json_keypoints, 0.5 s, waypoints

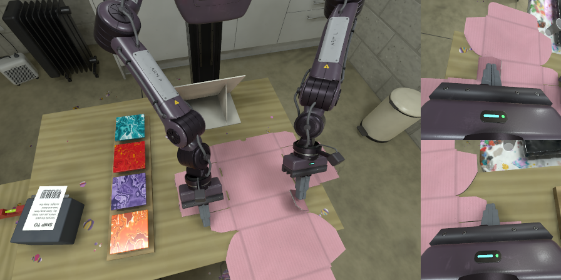R 777 -184 16, 65 0 -76, 1 -100 1, 0. L 773 94 53, 65 -12 -75, 2 -98 17, 0. Base. Camera 888 -204 668, -49 12 -86, 22 97 1
{"right": {"points": [699.3, -183.6, 107.1, 776.9, -173.7, 15.5, 777.1, -193.7, 15.7]}, "left": {"points": [695.1, 108.4, 144.0, 772.8, 84.3, 55.2, 772.4, 104.0, 51.7]}, "base": [0.0, 0.0, 0.000]}

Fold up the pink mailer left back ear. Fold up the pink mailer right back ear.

{"right": {"points": [700.1, -184.2, 103.5, 776.9, -173.9, 11.3, 777.0, -194.3, 11.4]}, "left": {"points": [695.7, 95.0, 108.2, 773.3, 65.3, 20.7, 772.7, 89.8, 15.5]}, "base": [-0.2, -0.4, -0.001]}
